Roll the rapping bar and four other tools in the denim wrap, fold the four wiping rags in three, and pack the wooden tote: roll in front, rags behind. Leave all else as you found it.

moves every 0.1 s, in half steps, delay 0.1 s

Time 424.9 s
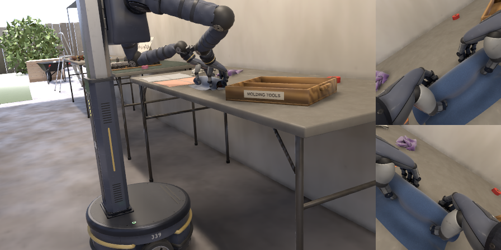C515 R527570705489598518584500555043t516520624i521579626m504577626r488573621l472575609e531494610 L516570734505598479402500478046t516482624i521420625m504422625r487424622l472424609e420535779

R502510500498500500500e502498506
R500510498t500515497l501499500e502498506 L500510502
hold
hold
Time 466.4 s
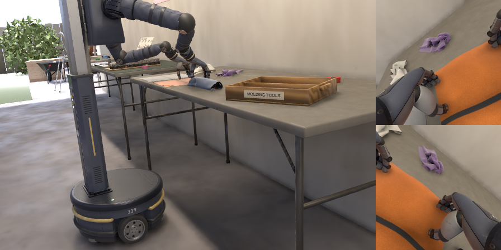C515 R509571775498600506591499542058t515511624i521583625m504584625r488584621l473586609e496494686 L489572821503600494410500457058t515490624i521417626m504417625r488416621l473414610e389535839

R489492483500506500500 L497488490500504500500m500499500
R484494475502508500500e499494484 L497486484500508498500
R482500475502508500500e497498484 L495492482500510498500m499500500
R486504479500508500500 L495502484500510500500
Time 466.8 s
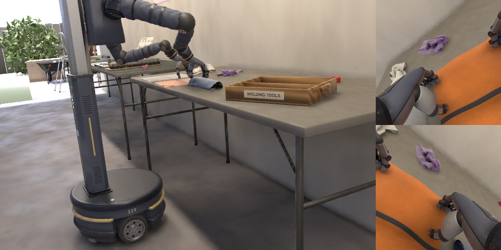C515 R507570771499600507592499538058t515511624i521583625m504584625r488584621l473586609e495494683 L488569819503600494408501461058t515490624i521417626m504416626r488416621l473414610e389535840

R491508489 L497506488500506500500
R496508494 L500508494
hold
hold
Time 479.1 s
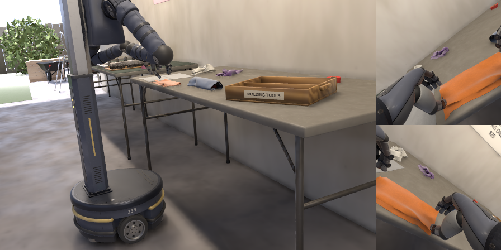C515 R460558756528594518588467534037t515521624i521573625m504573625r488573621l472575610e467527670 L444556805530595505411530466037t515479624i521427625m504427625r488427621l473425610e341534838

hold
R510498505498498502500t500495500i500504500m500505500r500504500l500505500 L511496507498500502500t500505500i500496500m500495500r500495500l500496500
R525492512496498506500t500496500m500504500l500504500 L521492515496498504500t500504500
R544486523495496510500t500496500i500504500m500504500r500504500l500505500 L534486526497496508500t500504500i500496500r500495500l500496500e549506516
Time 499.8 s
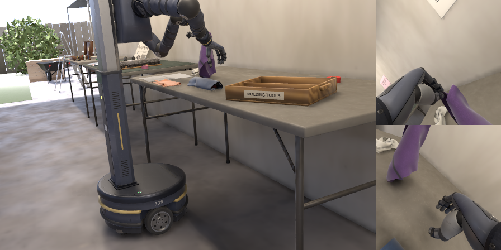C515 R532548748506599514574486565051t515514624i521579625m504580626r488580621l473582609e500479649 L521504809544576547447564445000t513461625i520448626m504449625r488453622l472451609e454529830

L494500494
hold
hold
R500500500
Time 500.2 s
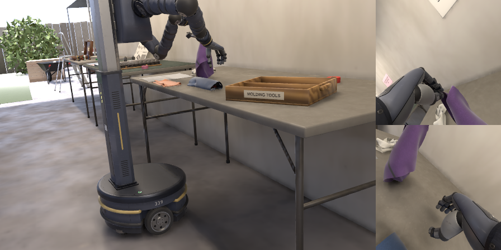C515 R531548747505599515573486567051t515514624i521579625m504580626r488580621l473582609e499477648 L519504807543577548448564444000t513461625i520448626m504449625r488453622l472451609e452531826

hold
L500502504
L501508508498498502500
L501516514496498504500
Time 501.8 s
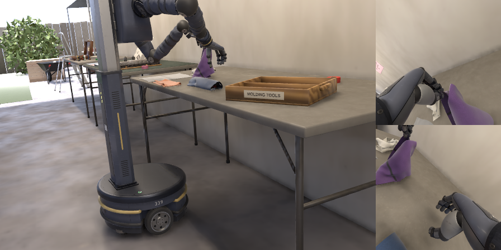C515 R531548747505599514573486567051t515514624i521579625m504580626r488580621l473582609e499477648 L522528826527590535446544428000t513461625i520448626m504449626r488453622l472451609e440538833

L508542533490496507500e489502519
L507540538490496507500e490498529
L507536542490496507500e490496525
L509534541490498505500e489498517
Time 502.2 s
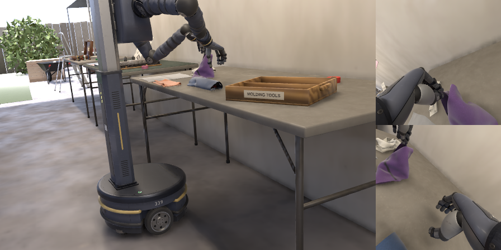C515 R531548746505599515573486567051t515514624i521579625m504580626r488580621l473582609e499477648 L524538833520593529446536424000t514461625i520448626m504449626r488453622l472451609e438538836

L509536539490498505500e489502515
L509536539490496507500
L509534541492496507500
L509534541492498505500
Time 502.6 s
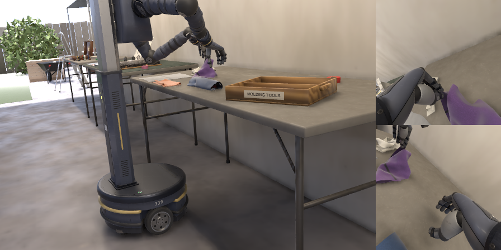C515 R531548746505599514573486567051t515514624i521579625m504580626r488580621l473582609e499477648 L525545841515596523447528420000t513461625i520448626m504449626r488453622l472451609e436538840

L509536541490498505500
L507536542490496507500
L509536541490496507500
L509536541490498505500
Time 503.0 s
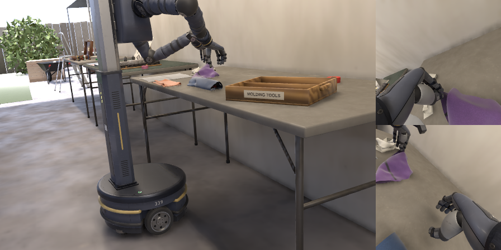C515 R531548747505599514573486567051t515514624i521579625m504580626r488580621l473582609e499477648 L527553850510598517447520417000t513461625i520448626m504449626r488453622l472451609e435538842

L509536541490498505500e501490520
L509536539492496505500e506484532
L511534539492496505500e508482531
L508530533492498505500e507488520
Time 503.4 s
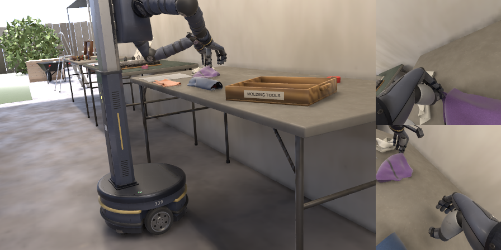C515 R531548746506599514573486567051t515514624i521579625m504580626r488580621l473582609e499477648 L529561858506599510449512415000t513461625i520447626m504449626r488453622l472451609e436536846

L506518524494498502500
L503510512
L500504504
L500500500500500500500
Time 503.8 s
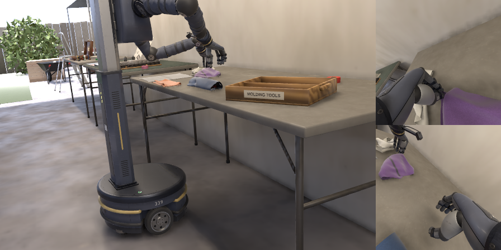C515 R531548747505599514573486567051t515514624i521579625m504580626r488580621l473582609e499477648 L531566864504600506450507414000t513461625i520447626m504449626r488453622l472451609e437534849

L500500500
hold
R500500504
R503502514
R506504532500500502500
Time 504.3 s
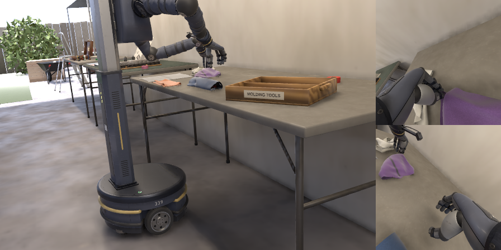C515 R531548747505599514573486567051t515514624i521579625m504580626r488580621l473582609e499477648 L531566864504600506450507414000t513461625i520447626m504449626r488453622l472451609e437534849

R512506555498500502500
R517508573496500502500
R518508581496500502500
R518506581498500502500e549552573
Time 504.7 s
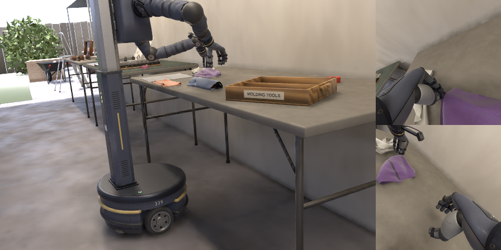C515 R534550757504599513573488567051t515514624i521579625m504580626r488580621l473582609e506487655 L531566864504600506450507414000t513461625i520447626m504449626r488453622l472451609e437534849

R518506583498500502500e548546577
R518506581498500502500
R518506577496500502500
R515504563498502502500
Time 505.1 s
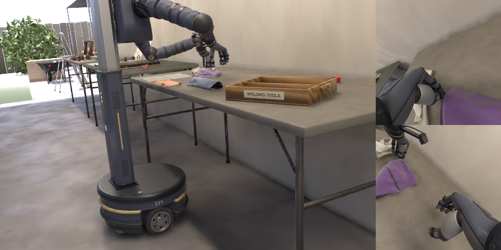C515 R537551774502599511573491568051t515514624i521579625m504580626r488580621l473582609e515498671 L531566864504600506450507414000t514461625i520447626m504449626r488453622l472451609e437534849

R509504545
R504502526500500500500
hold
hold
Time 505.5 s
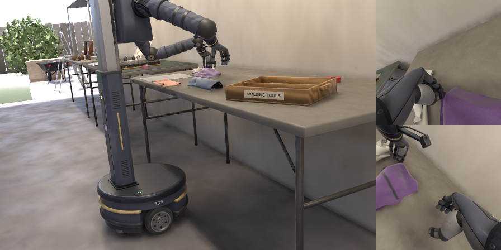C515 R540552785500599510574493567051t515514624i521579625m504580626r488580621l473582609e520502682 L531566864504600506450507414000t514461625i520447626m504449626r488453622l472451609e437534849

hold
R500500500
R500500502 L500500500498502500500
R501500508500502500500
R503502516500504500500 L498500502498506498500
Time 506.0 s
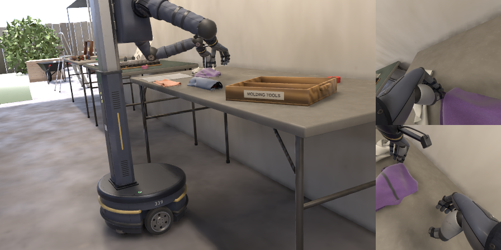C515 R540552785500599510573493568051t515514624i521579625m504580626r488580621l473582609e520502682 L531566864504600506449507414000t514461625i520447626m504449626r488453622l472451609e437534849

R504504528498506500500 L498500502496510494500
R505504536498506500500i500501500 L498502502493512492500
R503504542498508500500 L498502502491514493500
R503502542498508500500m500501500r500501500 L498500504491516493500
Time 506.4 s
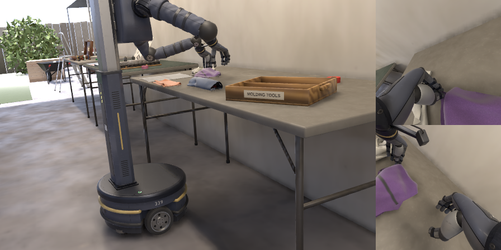C515 R540553790500600509576494565051t515514624i521579625m504580626r488580621l473582609e521505688 L531566864507600503444506417000t513461625i520447626m504449626r488453622l472451609e434535851

R505502542500508500500 L496500504491516493500
R507504542500508500500t500499500l500501500 L496500502491514493500
R505506544498508500500 L498500502491514493500
R505504544498508500500i500501500 L498500502491516493500
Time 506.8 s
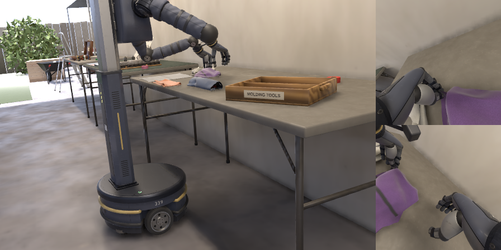C515 R542554799501600508580494560051t515514624i521580625m504580626r488581621l473583609e522508699 L530566864512599495436504424000t513461625i520447626m504449626r488453622l472451609e429535854

R505506544498508500500e506504552 L498502502491516493500
R505506544500508500500r500501500 L498500502491514493500
R503504542500508500500 L498500502491514493500
R501506540498508500500 L498500502491516493500
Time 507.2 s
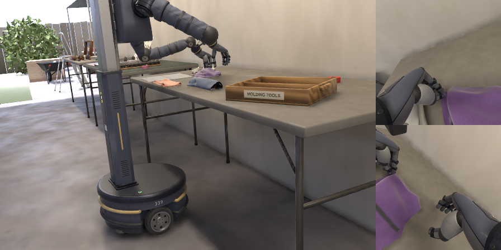C515 R543555809501600507583496555052t515513624i521581625m504581626r488581621l472583609e523510710 L530566864517598488428503431000t513461625i520447626m504448626r488453622l472451609e424535857

R499506542498508500500 L498500502491516493500
R497512544498508500500t500499500m500501500 L498502502491514491500
R491518547498506500500 L498502502491514491500
R489524547498506500500 L498502502491516493500
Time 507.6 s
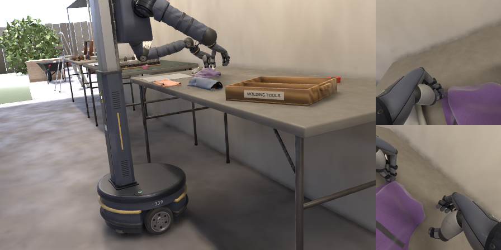C515 R543557818500600506586497550053t515513624i521581625m504581626r488582621l472583609e522512721 L530566864520596480421504439000t513461625i520447626m504448626r488453622l472451609e421534860

R489528543498506502500 L498500502493516492500
R492532535498504502500 L498498504493514492500
R496536522498504500500e488506529 L498498502491514493500
R497532512 L500498502494512494500
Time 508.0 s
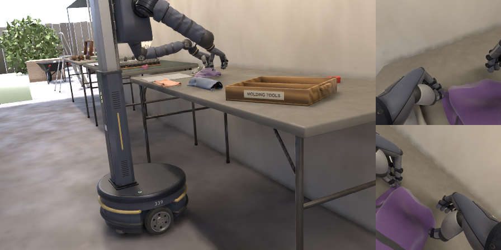C515 R541563827499600504588499547054t515512624i521581625m504581626r488582621l472583609e519514731 L530567864523593472415506448000t513460625i520447626m504448626r488453622l472451609e418533863

R498524504 L500500502496508496500
R500514500 L500500500498504496500
R500506498 L500500500498502498500
hold
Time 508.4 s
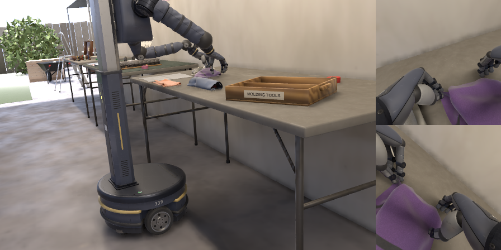C515 R541568828499600503589499546054t515512624i521581625m504581626r488582621l472583609e517515734 L530566865524591467412507454000t513460625i520447626m504448626r488453622l472451609e416532865

hold
hold
R500500500
R500504500
R500506500
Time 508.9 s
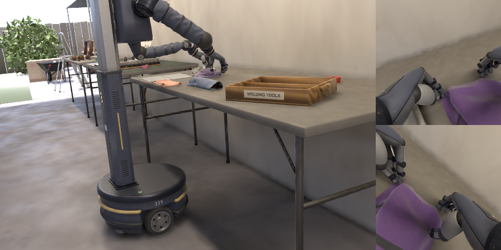C515 R540568828500600503589499546054t515512624i521581625m504581626r488582621l472583609e517516734 L530566865524591467411507454000t513460625i520447626m504448626r488453622l472451609e416531865

R498508500
R500508500
R500508500
R500506500
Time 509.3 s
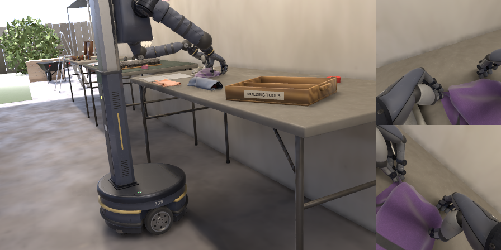C515 R540570828499600503589499546054t515512624i521581625m504581626r488582621l472583609e517516734 L530566865524591467411507454000t513460625i520447626m504448626r488453622l472451609e416531865

R500506500
R500508500
R500508500
R500508500
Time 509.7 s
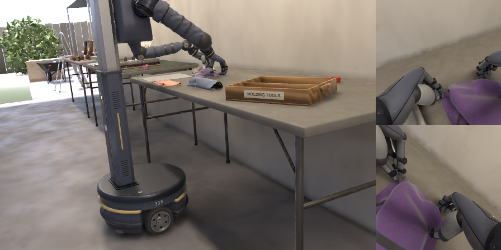C515 R540571828499600504589499546054t515512624i521581625m504581626r488582621l472583609e516517734 L530566865524591467411507454000t513460625i520447626m504448626r488453622l472451609e416531865

hold
Rt500503500i500499500m500499500r500494500l500494500 L500500500
Rt501510499i500495499m500497499
R500508498t501516498i500492499m500495499
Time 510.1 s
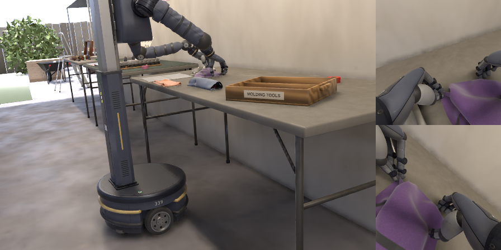C515 R540572829499600504589499546053t514512624i521580625m504581626r488579621l472580609e516517734 L530566864524591467411507454000t513460625i520447626m504448626r488453622l472451609e416531865

Rt502519497i500491499m500495499r500497500l500498500
R500508500500500498500t501515498i500492500m500494500r500496500l500497500
Rt501511498i500493499m500494499r500494500l500495500
Rt500507499i500494499m500493500r500494500l500494500
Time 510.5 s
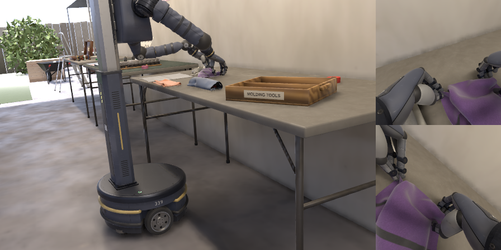C515 R541572829500600504589499546026t516531622i521570625m504575624r488573621l472576609e516517734 L530566865524591467411507454000t513460625i520447626m504448626r488453622l472451609e416532865

R498506498t500506499i500494499m500494500r500494500l500494500
R500508498m500495500l500495500
R500508498500500500500t500504499i500496500m500495500r500496500l500496500
R498508496t500504499i500496500r500496500l500496500
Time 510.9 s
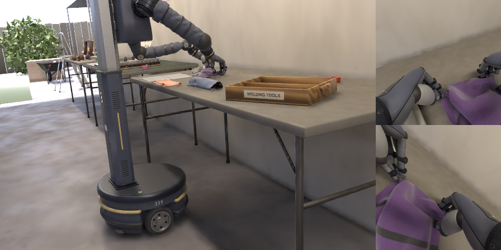C515 R541572829500600504589498546013t516538621i521563623m504568624r488567621l472569609e516517734 L530566865524591467411507454000t513460625i520447626m504448626r488453622l472451609e416531865

R498508496500500500500t500504499m500496500
Rt500504500i500496500m500497501r500497500l500497500
R498510496m500497501r500497500l500497500
Rt500503500i500496499m500497500r500497500l500497500
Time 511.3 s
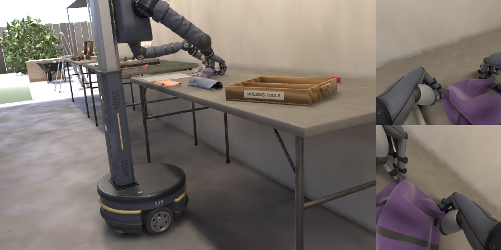C515 R541572829501600504588497546005t516542620i521560624m504564624r488563621l472565609e516517734 L530566865524591467411507454000t513460625i520447626m504448626r488453622l472451609e416531865

Rt500504499i500496499m500496500r500497500l500497500
Ri500495499r500497500l500497500
hold
Rt501505499m500498500r500498500l500498500
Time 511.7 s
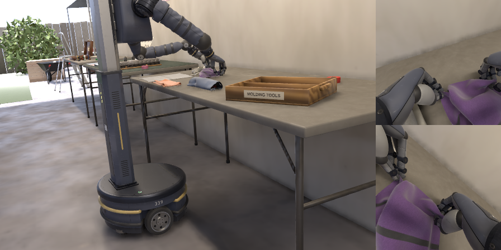C515 R541572829501600505589497546001t516543621i521558624m504560624r488558622l472560609e516517734 L530566864524591467411507454000t513460625i520447626m504448626r488453622l472451609e416531865

Ri499495499r500498500
R498510496500500500500i499494498m500498500l501498500
Rt501506498m500498500r500498500
Ri500493498m500498500l500498500
hold
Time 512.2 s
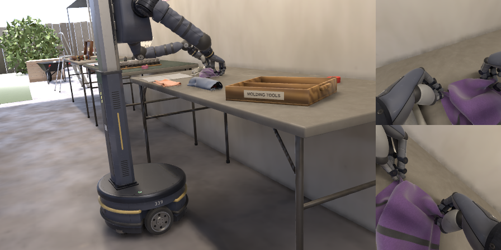C515 R541572829502600505588496546000t515544621i521558624m504557623r488556622l473558609e516517734 L530566864524591467411507454000t513460625i520447626m504448626r488453622l472451609e416531865

Rr500499500
R498510498t501506498m500499500l500499500
Rt501507498i499493498r500499500
Rm500499500
Rm500499500r500499500l500499500
R500508496t501507497i500492498m500498500r500499500
R500506496 L500496500502500500500
R502500496t502508497r500499500l500499500 L500490496504500500500
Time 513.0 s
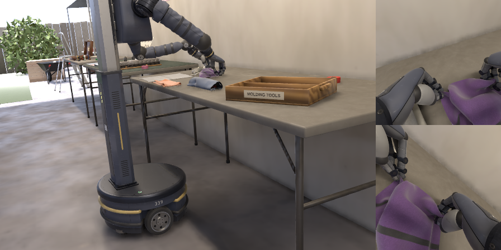C515 R541572829502600505588496546000t515544622i521558625m504555624r488554622l472556609e516517733 L530566864524591467411507454000t513460625i520447626m504448626r488453622l472451609e416531865

R504490494500500500500i499492498 L498484494506498498500
R505478492502500498500r500499500 L497476492508498495500
R505470492504500496500i499491497m500498499r500499500l501499500 L499468490510500495500
R505464490506500496500t502510497r500499500 L499462486510500495500e498496504
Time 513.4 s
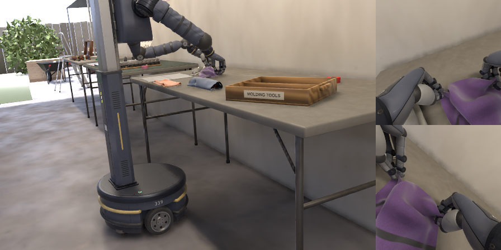C515 R541569828503600506588495547000t515543622i521557625m504555624r488553622l472555609e517517732 L529562863526592472412511454000t513460625i520447626m504448626r488453622l472451609e415532865

R509456485508500493500 L499456484512498495500e498498504
R513450481507500491500i500491497r500499500l500499500 L501452484514498493500
R514446475507500489500t502510496i500490497m500498500 L503448484514498493500
R514442473509500489500r500499500l500499500 L503446484514498493500
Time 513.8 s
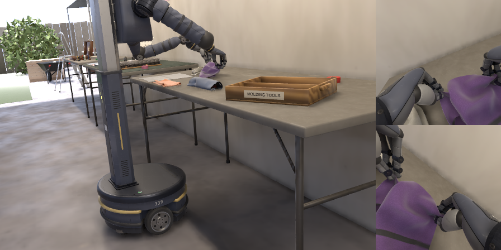C515 R544560824508599511588488546000t515544622i521557625m504555624r488552622l473554609e519515727 L530553861531593480413519454000t513460625i520447626m504448626r488453622l472451609e415532865

R514442473509500489500m500497499l500499500e517480461 L501446484513498491500
R514442473509500489500t501511496i499490496r500499500l500499500 L499446486513500491500
R514440473509500489500 L499446486512500493500
R514440475509498489500m501497499 L501444488512498493500
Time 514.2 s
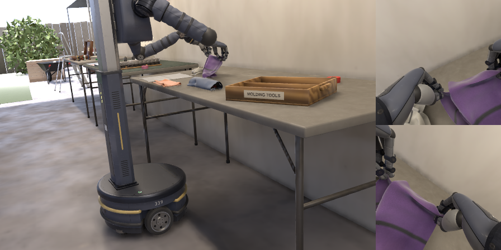C515 R547547819516597518587477545000t515544622i521557626m504554624r488551622l472553609e522512719 L530541858537593490415529456000t513461625i520447626m504449626r488453622l472451609e416532865

R514440475509498487500i499489496r500499500 L501444488511498491500
R512440477507500487500 L501446490509498491500
R511440479507500489500l500499500e512478475 L499446492509498491500
R509440481507500489500e512476475 L500446494509498491500
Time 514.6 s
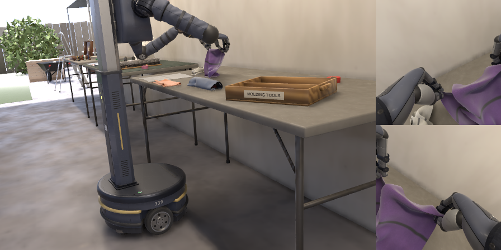C515 R550534814525594524584467544000t515544623i521557626m504554624r488550622l472552609e524509711 L530529856542591497418537457000t513461625i520447626m504449626r488453622l472451609e419531865

R509440481509498487500e508478475 L500446494509498491500
R507438483509498487500 L499444492509498489500
R507438485507500487500 L499444490509498489500
R507436485507500487500 L499446492509498491500
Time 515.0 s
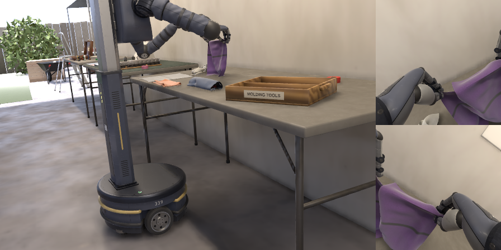C515 R552521810532590530580457542000t515544623i521557626m504554624r488550622l472552609e526504706 L530517855549587504422546458000t513461625i520447626m504449626r488453622l472451609e422530865

R507436487507498489500 L502446494509498491500
R509442485507498489500 L504448494509498491500
R509444485507500489500e507478483 L503452490509498491500
R507452489507500489500e507478487 L501458490508498493500
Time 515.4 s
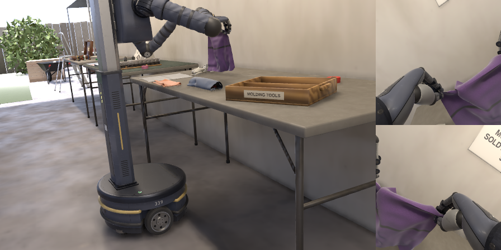C515 R554508807540585535576448540000t515544623i521557626m504554624r488550622l472552609e527501703 L531506854554583511425554461000t513461625i520447626m504449626r488453622l472451609e427528865

R506466494505500492500 L500470494506500496500
R504482496 L500482498
L500494500500500498500
R500498500
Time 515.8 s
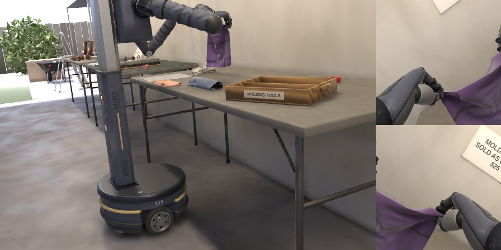C515 R555501806543582537573444538000t515544623i521557626m504554624r488550622l472552609e528497701 L531500853556581514427557462000t513461625i520447626m504449626r488453622l472451609e430526865

hold
hold
hold
hold
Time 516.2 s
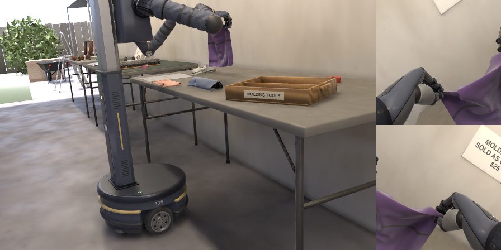C515 R555501806543582537573444538000t515544623i521557626m504554624r488550622l472552609e528497701 L531500852557581514427557462000t513461625i520447626m504449626r488453622l472451609e430527865

hold
hold
hold
hold
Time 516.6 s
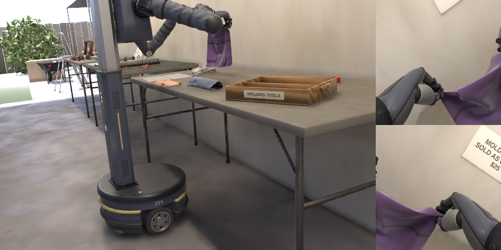C515 R555501806543582537573444538000t515544623i521557626m504554624r488550622l472552609e528497701 L531500852557581514427557462000t513461625i520447626m504449626r488453622l472451609e430527865

hold
hold
hold
hold
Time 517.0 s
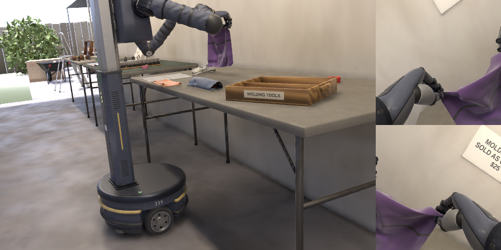C515 R555501806543582537573444538000t515544623i521557626m504554624r488550622l472552609e528497701 L531500852557581514427557462000t513461625i520447626m504449626r488453622l472451609e430527865

hold
hold
hold
hold
